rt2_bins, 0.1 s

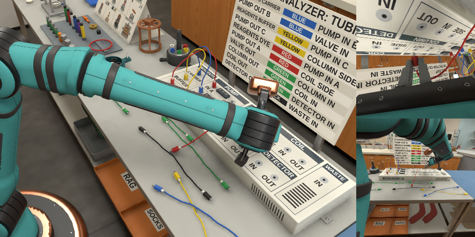R 718 -438 132, 64 42 -64, -55 84 1, 14. Camera 105 -848 769, 48 59 -65, 78 -63 0

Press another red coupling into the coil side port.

0 139 124 126 130 122 124 255
